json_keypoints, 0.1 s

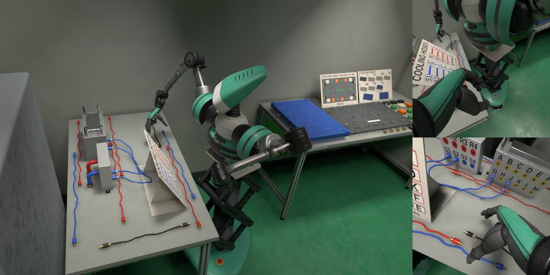R 189 -514 989, -17 39 -91, 93 -25 -28, 96, tips 15 -12 123, 24 106 124, 6 107 126, -10 40 66, -21 39 60. L 254 291 1143, -35 20 -92, 32 94 9, 29, tips 15 -25 124, 24 -69 125, 7 -68 125, -10 -40 66, -21 -39 60. Base. Camera 977 1014 2093, -51 -65 -56, -82 57 8
{"right": {"points": [209.7, -561.0, 1098.1, 135.5, -499.9, 1005.7, 243.1, -528.6, 973.2], "thumb": [15.4, -12.5, 122.9], "index": [23.9, 106.0, 124.2], "middle": [6.1, 106.6, 125.7], "ring": [-9.7, 39.9, 66.5], "little": [-21.5, 38.7, 59.7]}, "left": {"points": [295.5, 266.3, 1252.7, 261.7, 313.6, 1145.0, 245.9, 267.7, 1140.8], "thumb": [15.2, -24.9, 124.2], "index": [24.1, -68.8, 124.8], "middle": [6.5, -68.4, 125.3], "ring": [-9.9, -40.1, 66.2], "little": [-21.2, -38.9, 59.9]}, "base": [0.0, 0.0, 0.000]}

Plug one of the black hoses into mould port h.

{"right": {"points": [210.0, -562.7, 1090.0, 135.8, -501.7, 997.6, 243.2, -530.9, 964.9], "thumb": [15.4, -10.5, 123.6], "index": [23.9, 103.6, 124.8], "middle": [6.2, 105.6, 125.2], "ring": [-9.7, 39.2, 66.6], "little": [-21.3, 38.7, 59.6]}, "left": {"points": [295.5, 266.5, 1252.6, 261.7, 314.0, 1144.8, 245.7, 267.6, 1140.6], "thumb": [15.2, -24.7, 124.2], "index": [24.3, -68.6, 124.9], "middle": [6.5, -69.1, 125.4], "ring": [-10.0, -40.1, 66.3], "little": [-21.0, -39.5, 59.3]}, "base": [0.3, 0.0, 0.000]}
